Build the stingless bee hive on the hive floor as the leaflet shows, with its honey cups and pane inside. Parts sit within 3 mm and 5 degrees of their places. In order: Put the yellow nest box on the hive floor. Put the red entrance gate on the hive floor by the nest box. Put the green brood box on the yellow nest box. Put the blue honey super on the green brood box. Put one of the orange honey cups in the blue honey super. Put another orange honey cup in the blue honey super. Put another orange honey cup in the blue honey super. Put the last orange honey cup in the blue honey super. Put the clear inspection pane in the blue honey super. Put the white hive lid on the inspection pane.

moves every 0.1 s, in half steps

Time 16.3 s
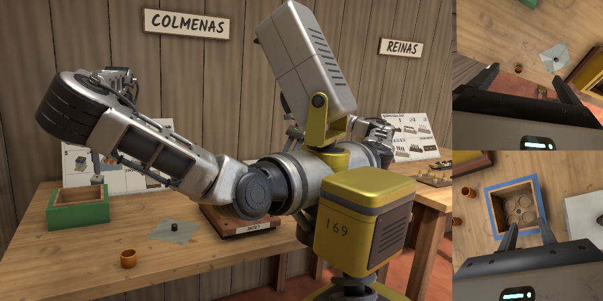C515 R567586541457588481460501592042e637550498 L436566422500600500582500557110e447519351

hold
R498500500
B500500499
B498500489
B494500472
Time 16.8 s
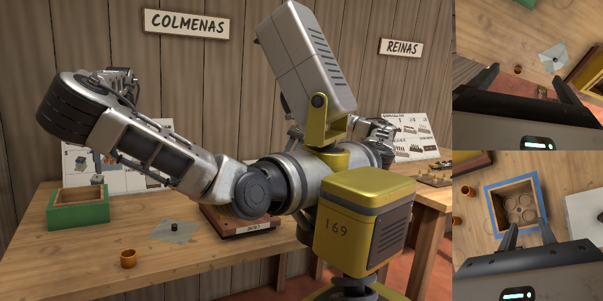C515 R570586541457588482462501593042e638550497 L437566424500600500583500555110e447519352

R504500499 L502500501 B490500454
L502498501 B488501445
B489501447
R500498500 B491500458
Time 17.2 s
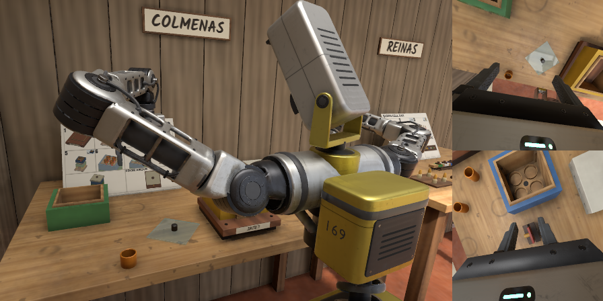C515 R596586533454588489477501597042e655550480 L446566438500600500591500542110e444519365

R498500500 B495500475
hold
R496500501 L498502499
R496500501
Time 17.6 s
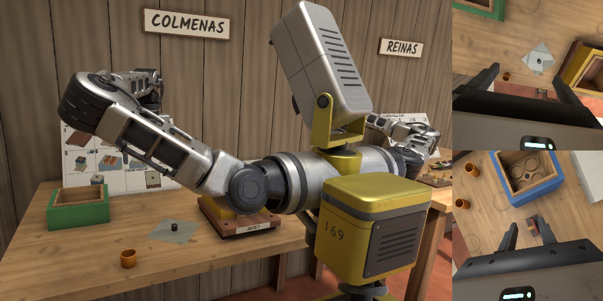C515 R599586532454588490480501598042e660550475 L447566441500600500592500540110e444519369

hold
hold
hold
R500506500501518496500
R502512501500536492500
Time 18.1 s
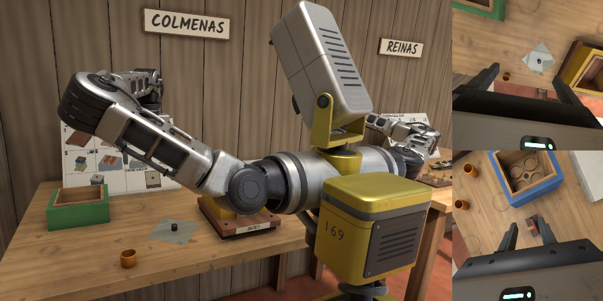C515 R599586532455589492485501599042e660551475 L447566441500600500592500540110e444519369

R507516502501554487500
R509520504501566485494
R511522503498570484500
R511522502494572485500
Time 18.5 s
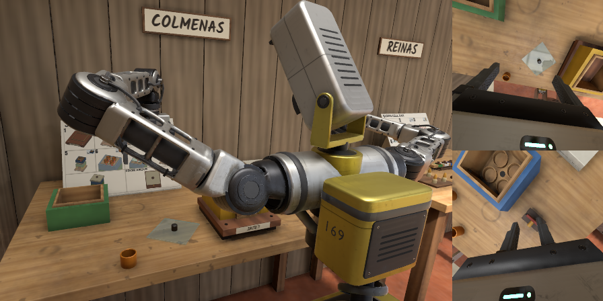C515 R601591532465593510529500596036e664551471 L448566441500600500592500540110e444519369

R510522498492572485500
R511522495490572486500
R511520495489572488500
R509520496487570489500e488490511
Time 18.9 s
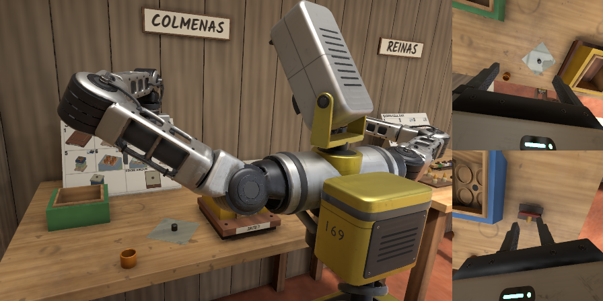C515 R604595532483597518574501567036e664551471 L448566441500600500592500540110e444519369

R507516494490558492500e485488514
R505510497492542494500
R503506497495522497500
hold
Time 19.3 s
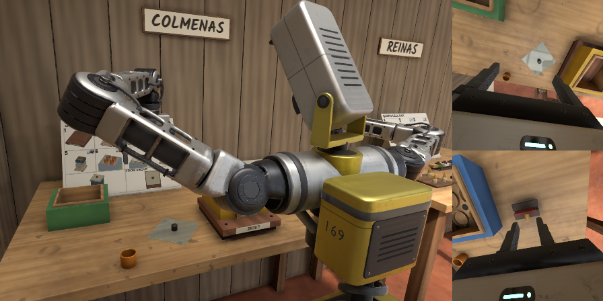C515 R605598531493598516592500540036e662550473 L448566441500600500592500540110e444519369

R500500500500502500500
R500500500
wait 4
R498500500
hold
hold
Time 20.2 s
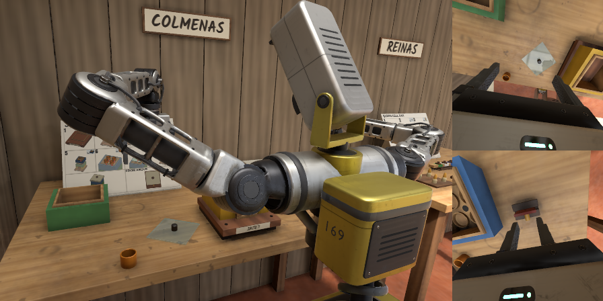C515 R604598531493598516592500539036e661550473 L448566441500600500592500540110e444519369

hold
R500512500
R498528499
R497542497
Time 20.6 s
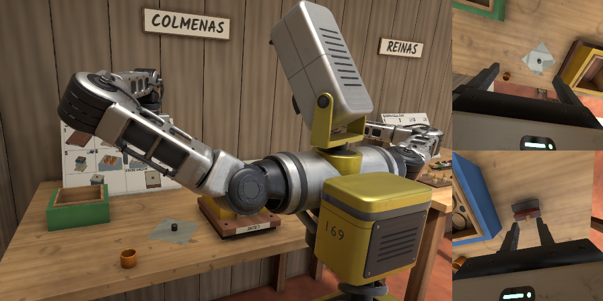C515 R604602531493598516592500539036e661550474 L448566441500600500592500540110e444519369

R495548497500498500500
R495546497
R497540497
R500528498
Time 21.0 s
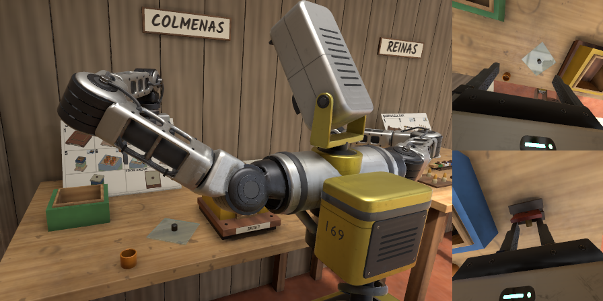C515 R603611530493599516592500540036e661553474 L448566441500600500592500540110e444519369

R500518500
R500510502
hold
R500500500
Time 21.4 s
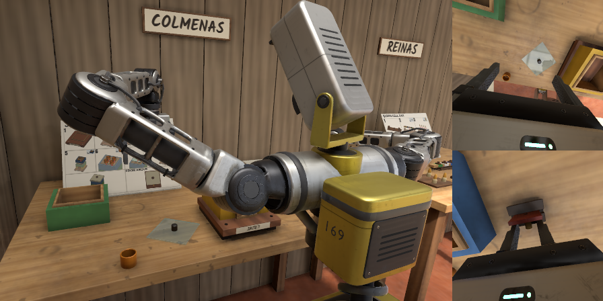C515 R604613530493598516592500540036e661554474 L448566441500600500592500540110e444519369

R500498500500500500464
hold
R500500500
hold
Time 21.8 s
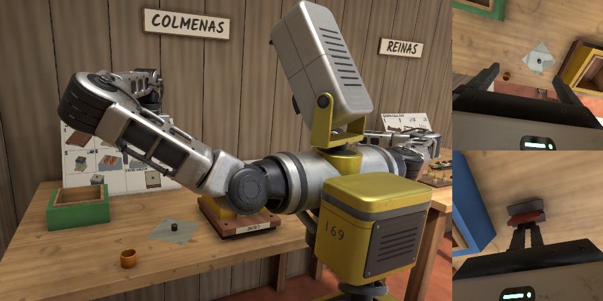C515 R604613530493598516592500540012e661554474 L448566441500600500592500540110e444519369

hold
hold
R500484500
R502468501
R502456500
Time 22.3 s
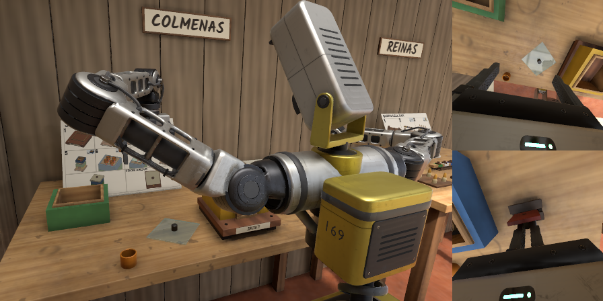C515 R604608530493598516592500540012e662553474 L448566441500600500592500540110e444519369

R501450498
R500436498
R495424495
R478434477e491472504
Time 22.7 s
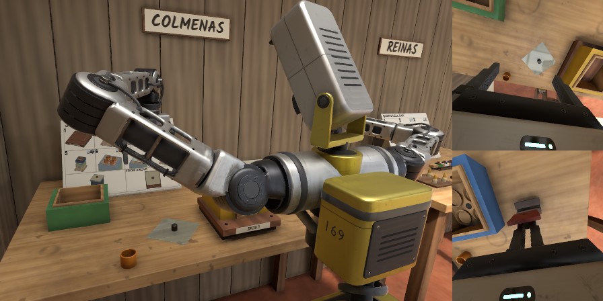C515 R603594529493598516592500540012e661550474 L448566441500600500592500540110e444519369

R458454455e491476504
R440472432
R428482416
R421486412498502500500
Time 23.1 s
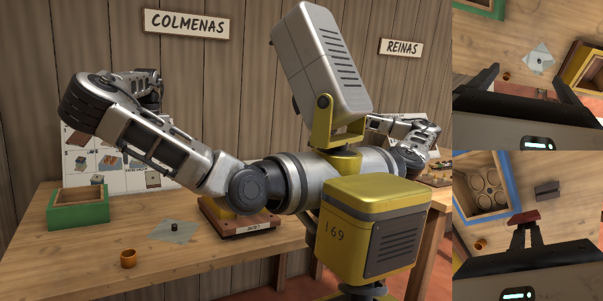C515 R590588514493598516592500540012e659546475 L448566441500600500592500540110e444519369

R419488411
R419486412
R420484416e445462530
R418486417
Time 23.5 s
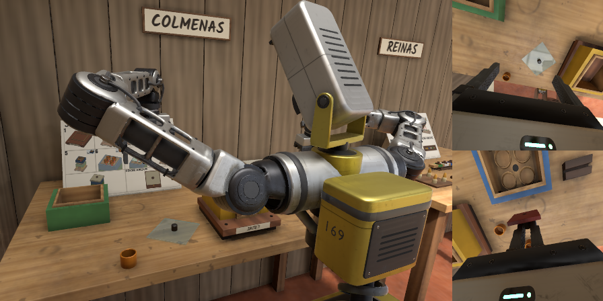C515 R572585495494599516592500539012e649540481 L448566441500600500592500540110e444519369

R418490417
R418490415
R417486413
R417484413e396452511
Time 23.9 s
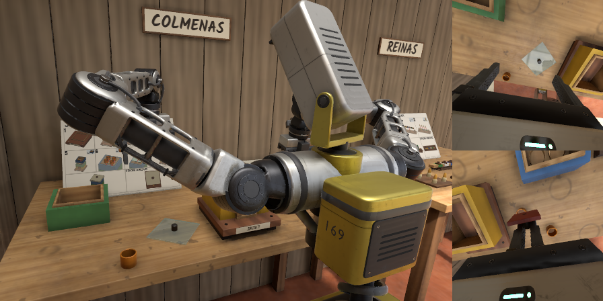C515 R554582477494599516592500539012e630532487 L448566441500600500592500540110e444519369

R418484415e391450500
R422484414
R423484412
R423482412
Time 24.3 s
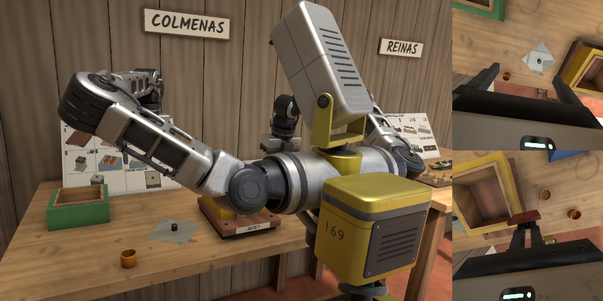C515 R537579458494599516592500539012e607522486 L448566441500600500592500540110e444519369

R422482414
R427486421
R438492431500500500500
R459506450
